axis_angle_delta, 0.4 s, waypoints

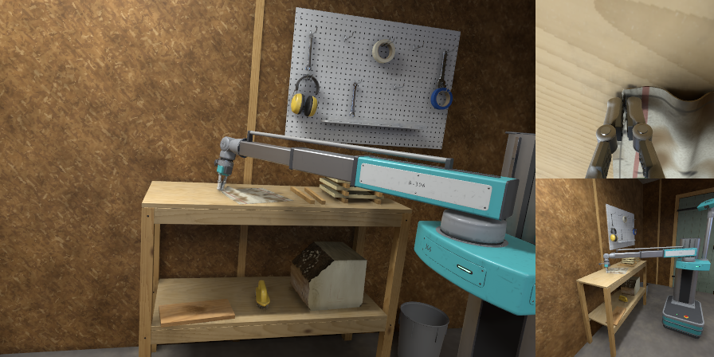R 602 -860 896, 17 5 -98, -91 -37 -17, 2. Camera 760 760 1242, -22 -96 -17, -97 21 8

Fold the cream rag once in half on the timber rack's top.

position: -1.6 -0.6 1.9; rotation: 0.31 -0.95 0.00 17.8; gripper: 0.0
